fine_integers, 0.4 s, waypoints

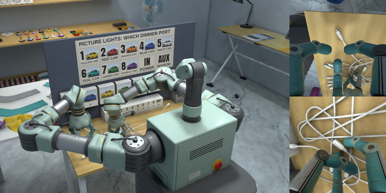R 556 32 27, 31 -29 -91, -67 61 -42, 33, tips 0 28 102, 19 11 147, -20 11 147. L 466 271 107, 0 0 -100, 87 49 0, 28, tips 0 22 132, 19 -11 132, -19 -11 133. Base. Camera -627 583 924, 76 -45 -47, -51 -86 0
55551,3189,2674,-11743,26658,-5907,3307,0,2812,10248,1947,1104,14698,-2030,1101,14657,46574,27081,10749,-15916,-27076,6,2798,0,2195,13238,1907,-1052,13222,-1919,-1121,13267,0,0,0

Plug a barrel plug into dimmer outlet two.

55597,3100,1937,-11742,26652,-5908,3346,0,2802,10255,1938,1109,14704,-2018,1104,14661,46571,27062,10757,-15947,-27056,-4,2833,0,2189,13238,1920,-1051,13216,-1926,-1134,13260,0,0,0
